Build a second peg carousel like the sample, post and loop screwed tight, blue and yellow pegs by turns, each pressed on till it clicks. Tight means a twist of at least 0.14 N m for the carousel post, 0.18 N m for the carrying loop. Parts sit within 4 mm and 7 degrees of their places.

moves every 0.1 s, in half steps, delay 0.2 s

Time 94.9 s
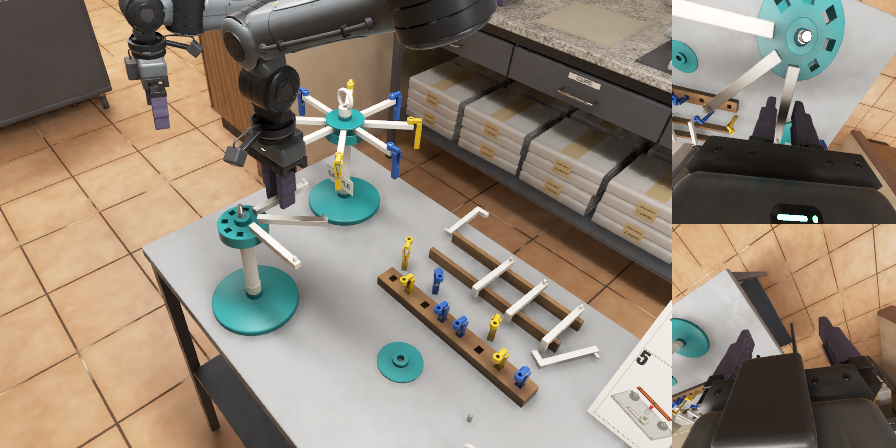C544 R408648487491600497460500592094e493607530 L477650421500600500430500572024e526546377

L510446495
L535438475500502500500
L565442457
L591462446501502498497e581470439
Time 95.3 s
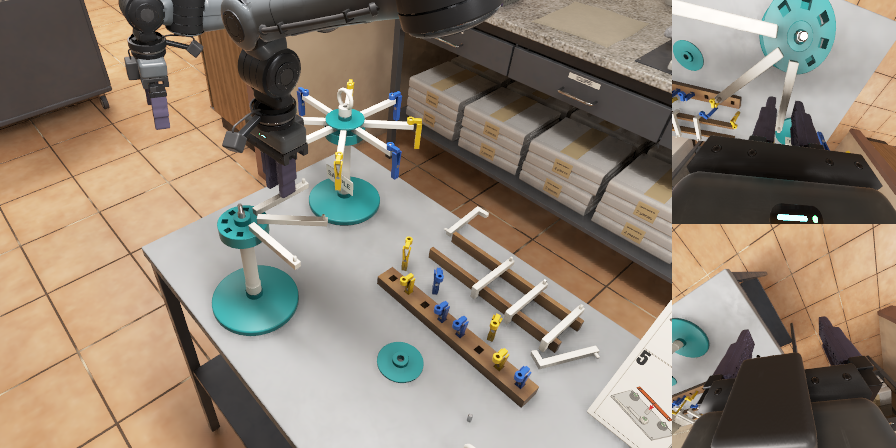C544 R408648487491600497460500592094e493607530 L479640420500600500430500572029e530541373

L608488447501502498500
L618510454
L620524463500502500507
L619534473500504500500
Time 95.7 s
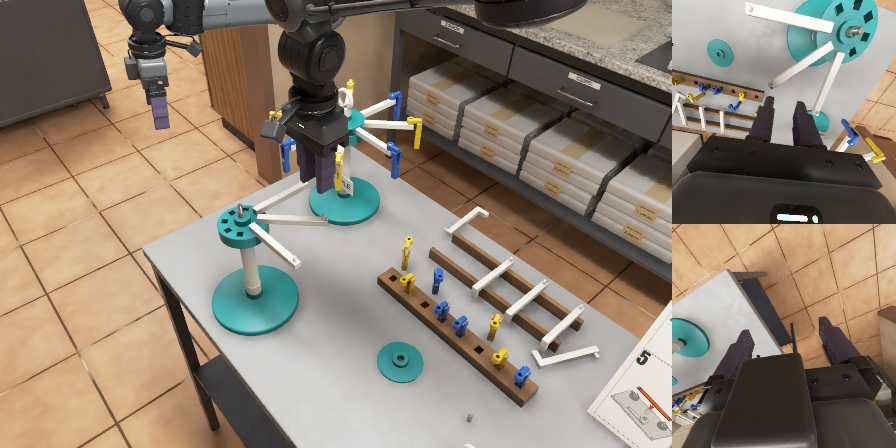C544 R408648487491600496460500592094e493607530 L496633410500600500431500573029e545537363

L620540482
L620546490501502498500e595518483
L615552499500502500500
L610558508500504500500
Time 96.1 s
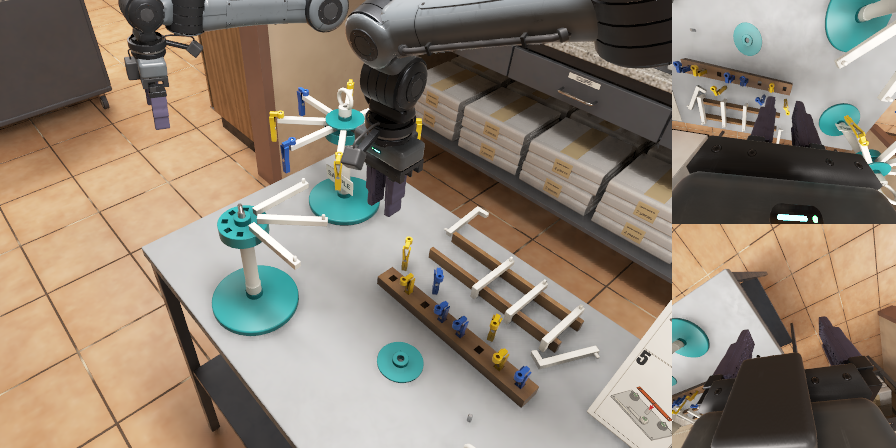C544 R408648487491600496460500592094e493607530 L523640404500600500433500574026e568541355

L612562515
L607566520500502500500
L601570526
L595578533500502500500
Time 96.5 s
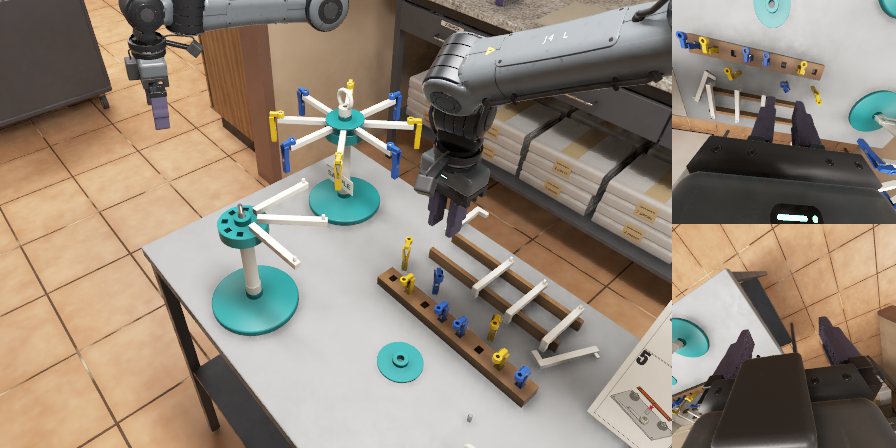C544 R408648487491600496460500592094e493606530 L551655406500600500434500576026e591548354

L586582534
L568586531500502500500
L549584525e500558515
L526566516501502502500e504548514
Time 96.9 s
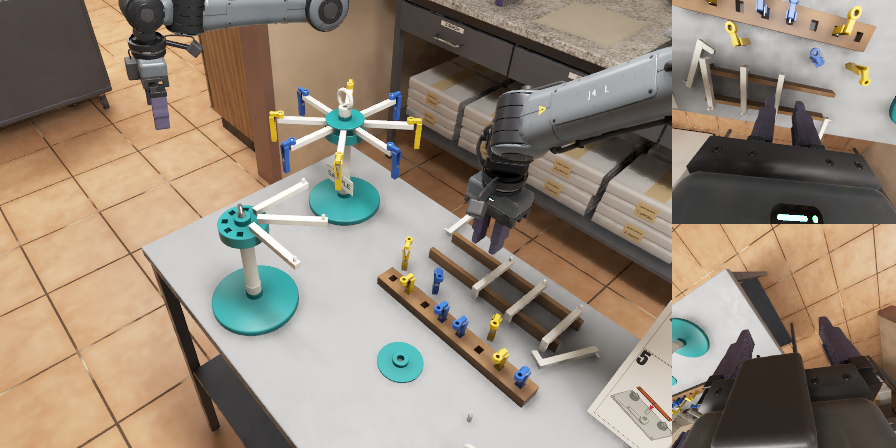C544 R408648487491600497460500592094e493606530 L571672413501600500435501576026e595556356

L512544508e503530509
L498524499e500518506
L498512499
L498506501
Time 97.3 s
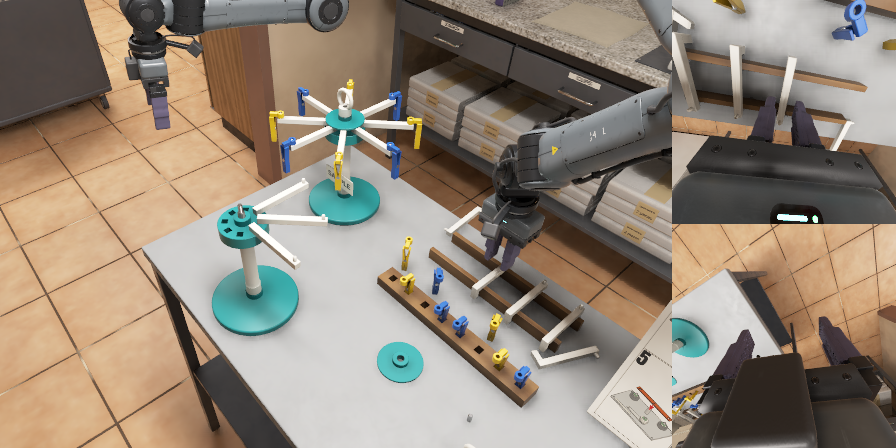C544 R408648487491600497460500592094e493607530 L576685416500600500436500577026e596564359

L499504502
Le510504503
hold
L501500498
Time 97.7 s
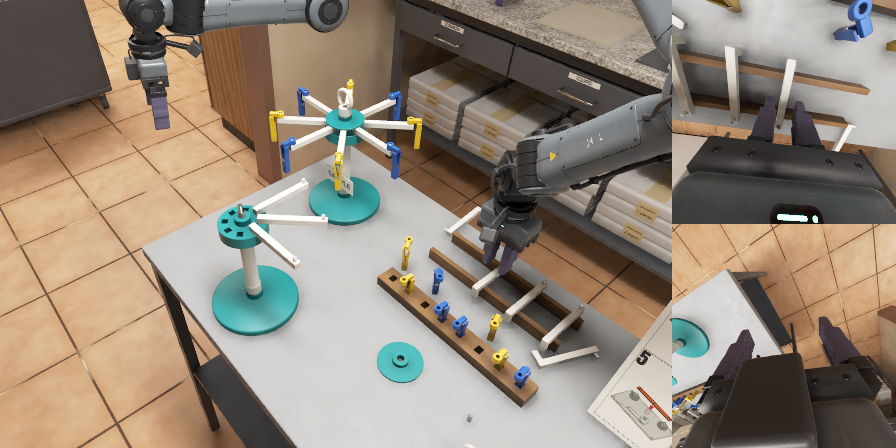C544 R408648487491600497460500592094e493607530 L576687416500600500436500577026e596565359

hold
hold
hold
L502512501
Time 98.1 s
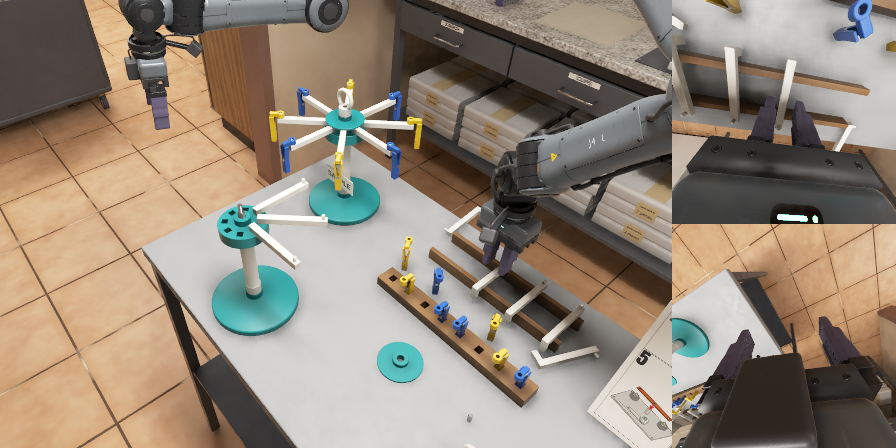C544 R408648487491600497460500592094e493607530 L576687416500600500436500577026e596565359

L502524501
L502530501
L500530500
L499526502
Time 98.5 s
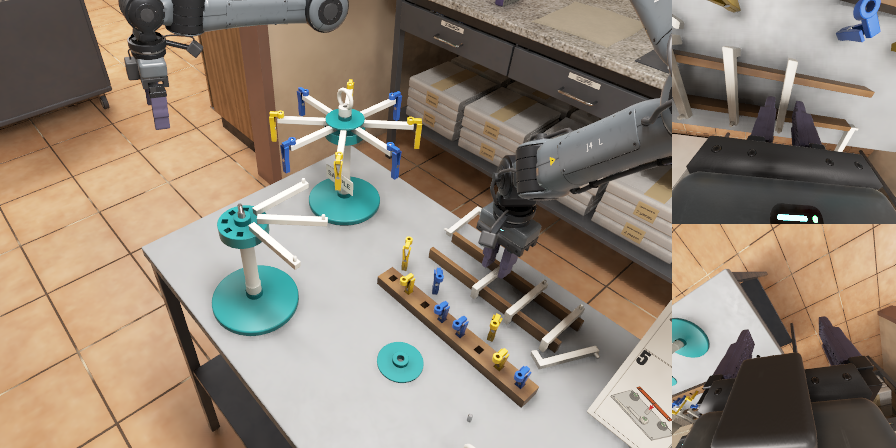C544 R408648487491600497460500592094e493607530 L576690416500600500436500577026e595568360

L500518500
hold
hold
L500500500500498500474
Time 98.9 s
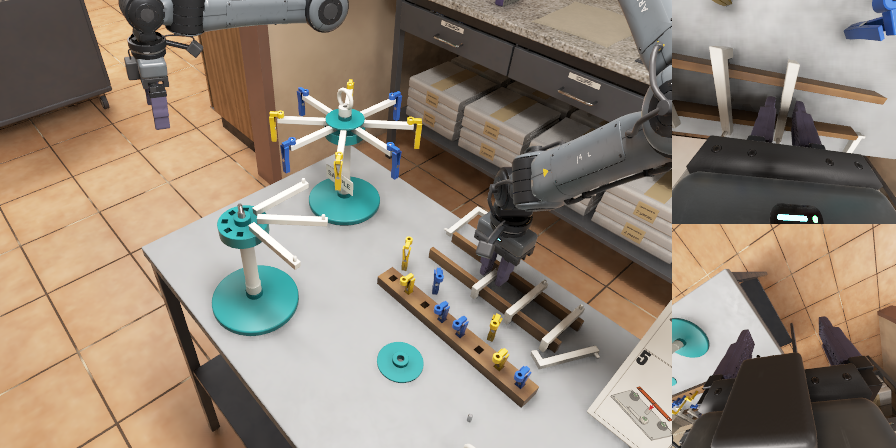C544 R408648487491600497460500592094e493607530 L576695416500600500436500577026e593571361

hold
hold
hold
hold
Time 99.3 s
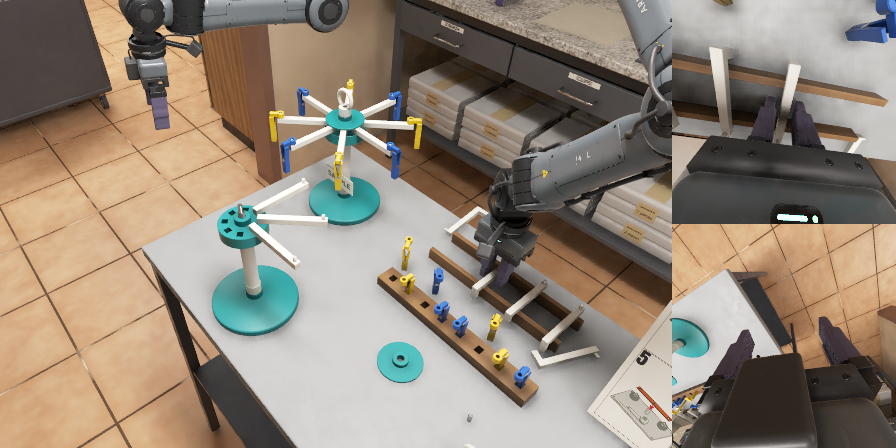C544 R408648487491600497460500592094e493607530 L576695416500600500436500577014e593571361

hold
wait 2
L500492500
L500480500
L498462499
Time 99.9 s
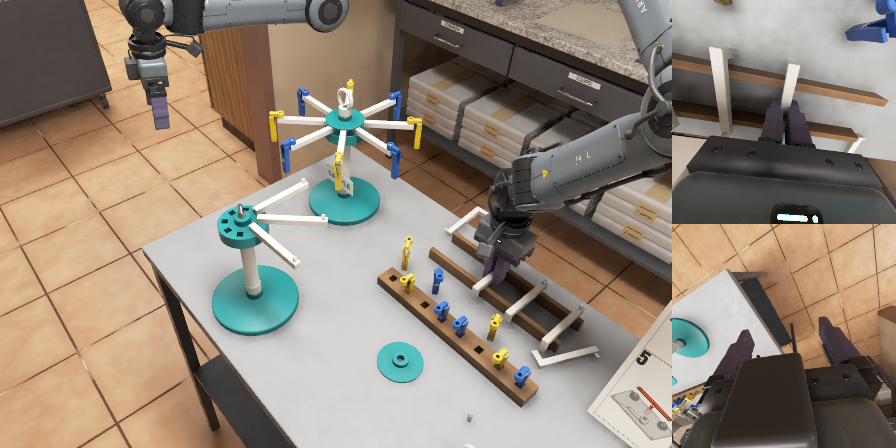C544 R408648487491600497460500592094e493607530 L576694416500600500436500577011e593570361

L496442499500498500500
L488418492500492500500
L475400486500486500500
L453396482500482500500
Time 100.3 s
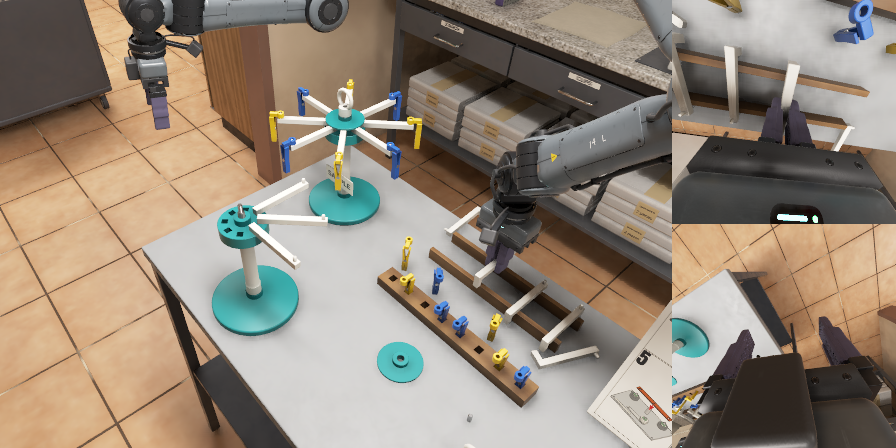C544 R408648487491600497460500592094e493607530 L575682416500600500434500575011e599562359

L434402478500480500500
L416414475499480498500
L404424473499478498500
L392434476499476498500e419500490
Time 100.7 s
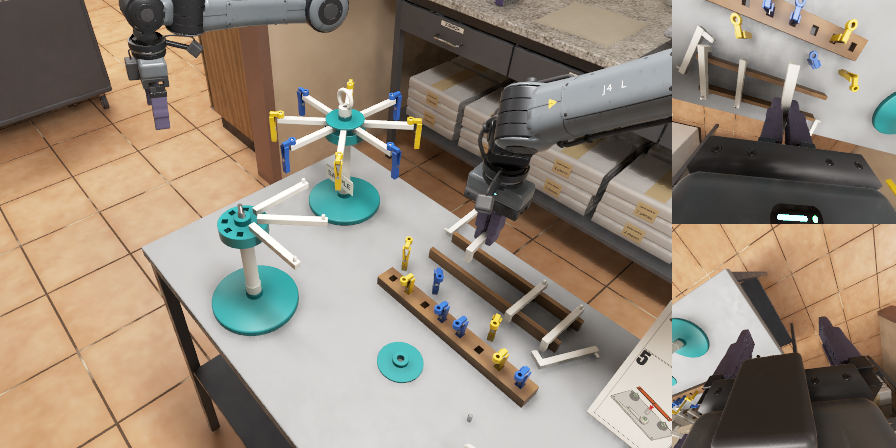C544 R408648487491600497460500592094e493607530 L562660411499600500424499565011e600552356

L387444480499474498500e406500493
L381454487500474500500e399498501
L378460495500474500500e396494504
L377464505500476500500e386480510
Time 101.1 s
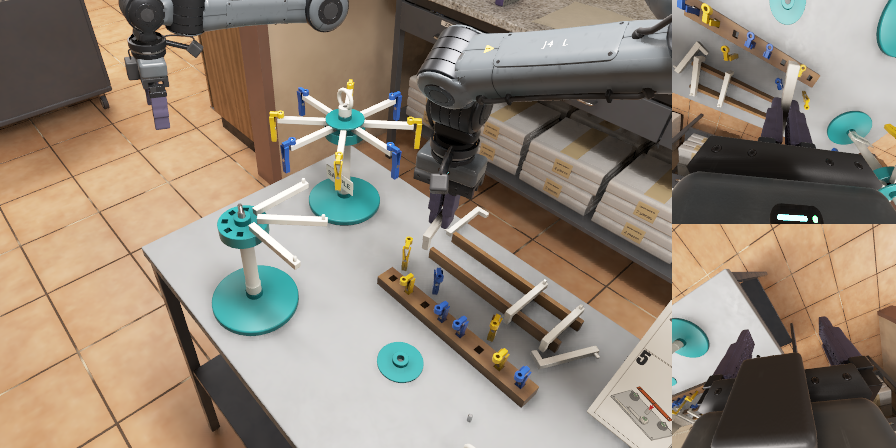C544 R408648487491600497460500592094e493606530 L537647406500600500413500549011e582552355

L376470510500476500500e375462521
L376476515500474500500e379454528
L377480521500476500500e387458537
L378484532500476500500e389476550
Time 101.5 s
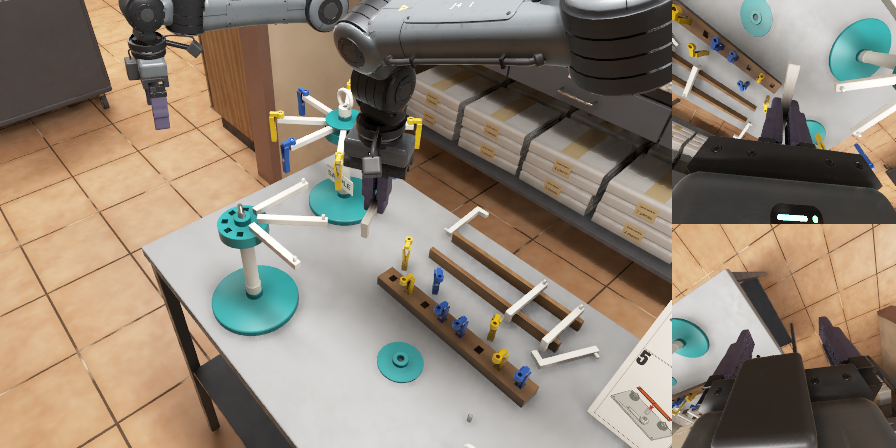C544 R408648487491600497460500592094e493607530 L510641408500600500405500531011e556545358

L378490538500478500500e397490557
L382494546499478502500
L386498551499480502500
L398504555499482502500
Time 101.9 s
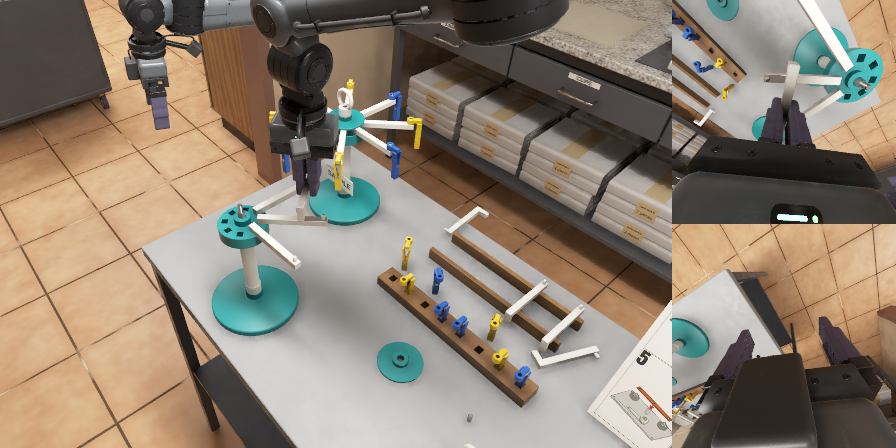C544 R408648487491600497460500592094e493607530 L483638416501600500401501514011e533542371

L413512553500486500500
L445518538500490500500
L471518520
L490516505499498502500
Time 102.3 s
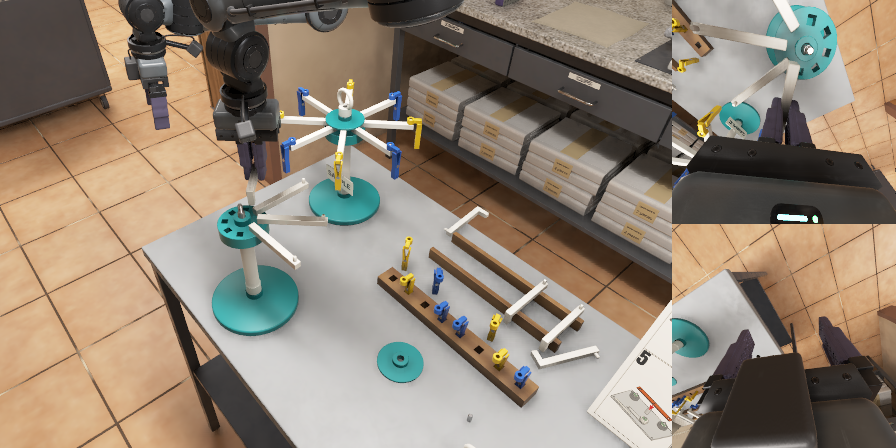C544 R408648487491600497460500592094e493607530 L464640427501600500400501503011e518545385

L499512502
L501508498
L501504498
hold
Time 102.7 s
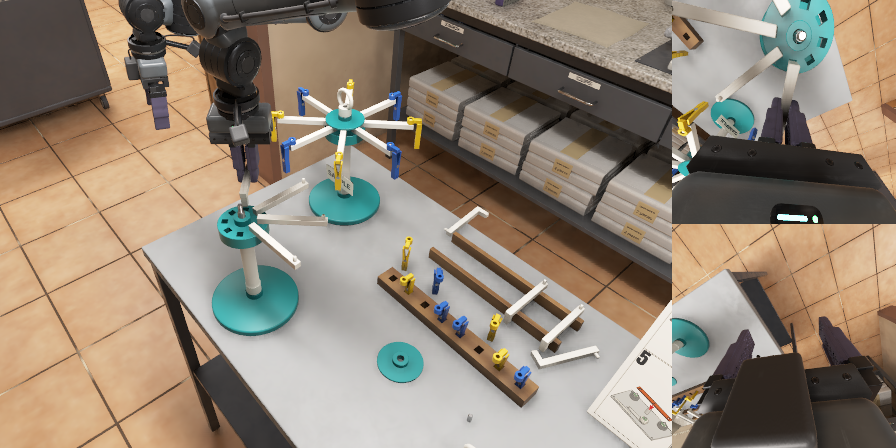C544 R408648487491600497460500592094e493607530 L463643427500600500400500502011e517546387

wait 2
L499502502
L499506502502500501500
L499510502
L498510499
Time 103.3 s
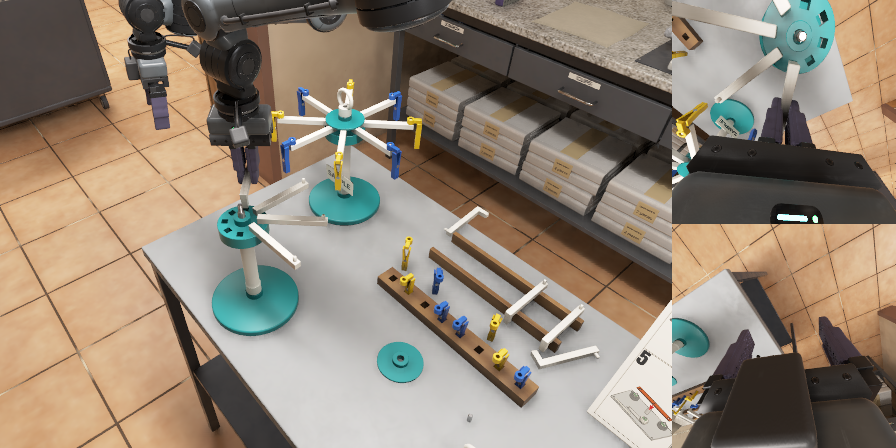C544 R408648487491600497460500592094e493607530 L463644427500600500400500502011e517547387

L500510500
L500510500
L500510500
L500510500
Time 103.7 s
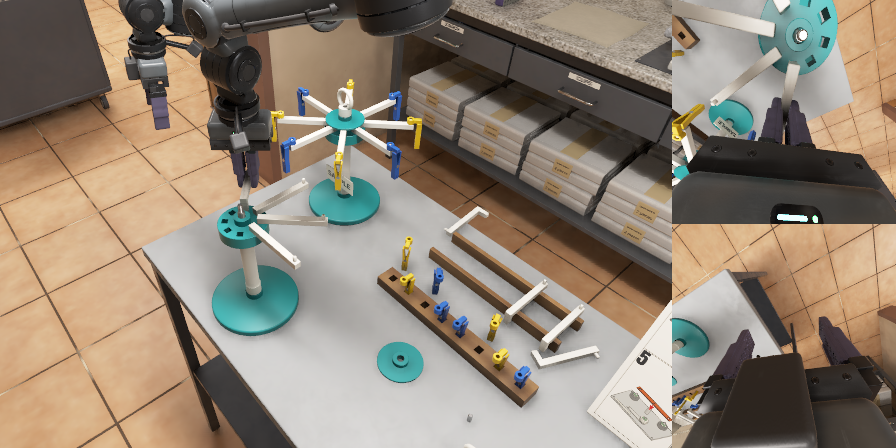C544 R408648487491600497460500592094e493607530 L463646427500600501400500502011e517548387

L500510500
L500510500
L500510500
L500510500
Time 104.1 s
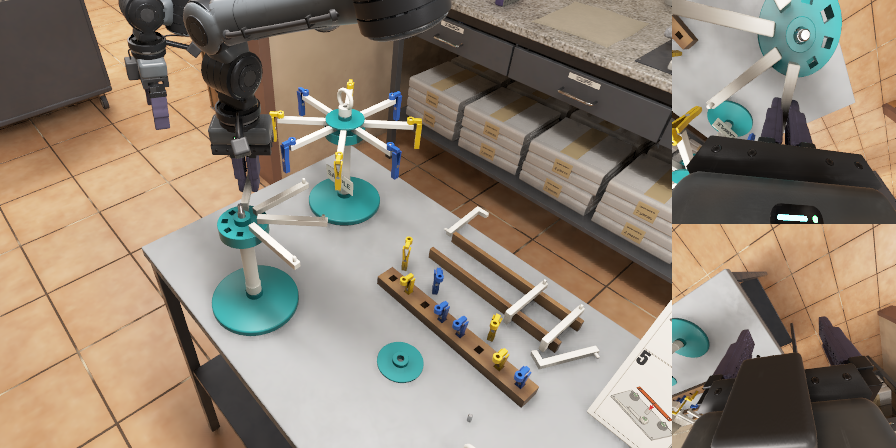C544 R408648487491600497460500592094e493607530 L463648427500600501400500502011e517550388

L500508500
hold
hold
L500500500500500500514
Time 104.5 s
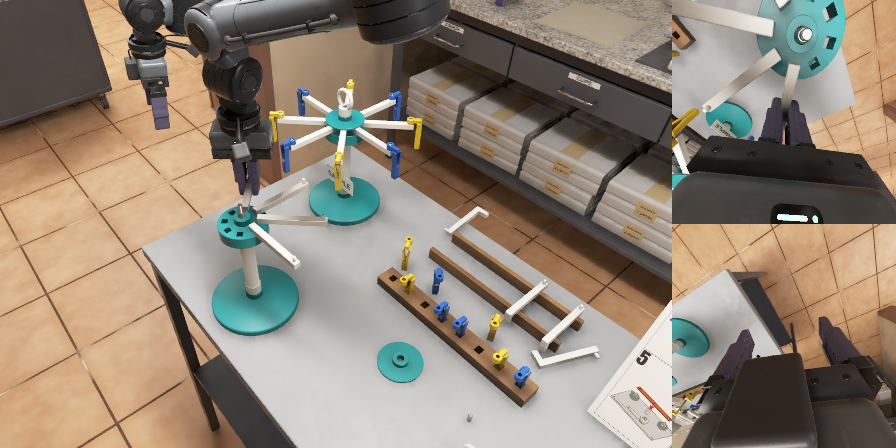C544 R408648487491600497460500592094e493607530 L463650427500600500400500502011e517550388

L500500500500500500513
hold
hold
hold
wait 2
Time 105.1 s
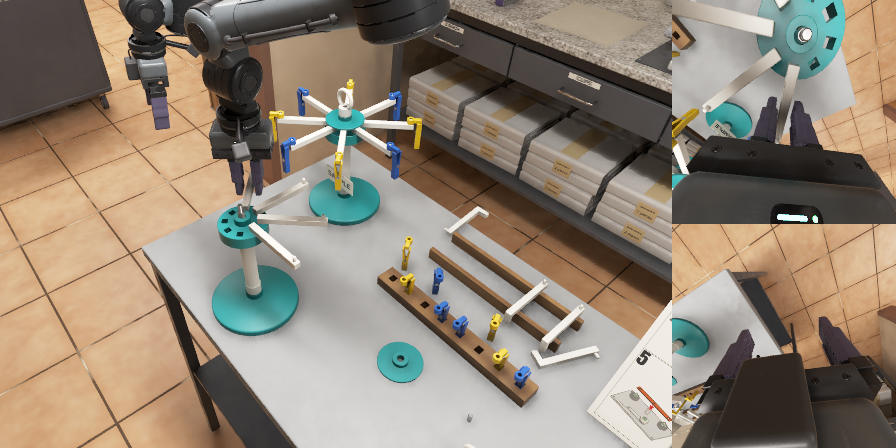C544 R408648487491600497460500592094e493607530 L463650427500600500400500502024e517550388

hold
L500492500
L500480500
L502462499500502500505e503472490
L509448492500504500500e510462480
L533440472500508500500e530456457
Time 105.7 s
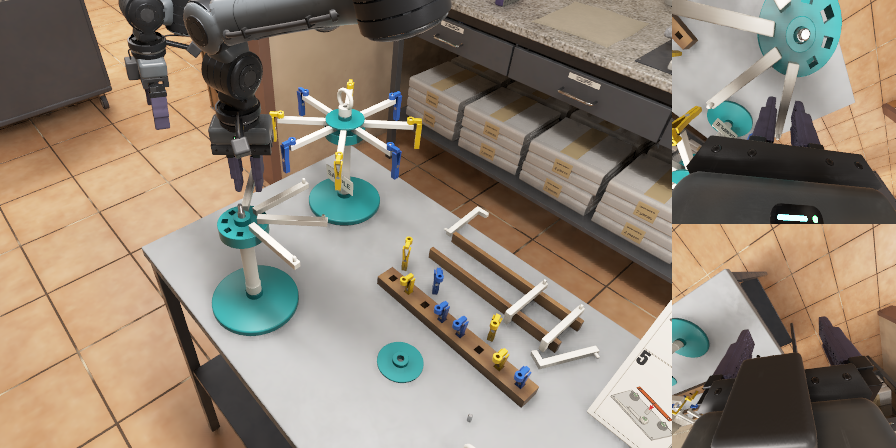C544 R408648487491600497460500592094e493606530 L463645427500600501400500503024e517548387

L563442452500514500497e548444437
L586460438500516500500e568448427
L600482438501518498500
L610500441501520498507
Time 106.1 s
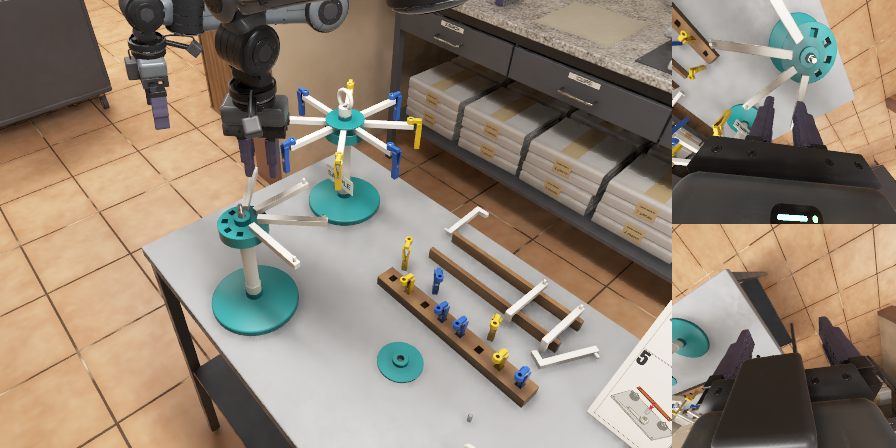C544 R408648487491600496460500592094e493607530 L473634420499600500401499510029e523539379

L613510444501520498500
L613518451501520498500
L613524457500522500500
L615528464500522500500
